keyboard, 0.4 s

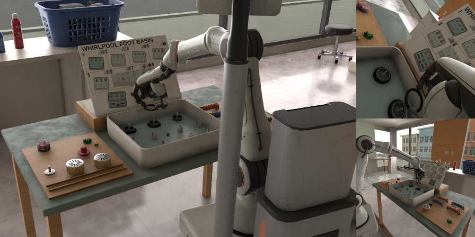R -102 664 1544, 6 99 13, -89 0 45, 29, tips 23 32 158, 23 101 158, 9 63 92, -15 60 82, -31 58 75. Base. Camera 754, 1 42 91, 100 -2 0

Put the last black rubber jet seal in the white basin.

> d78 f19 w41 q12 x15
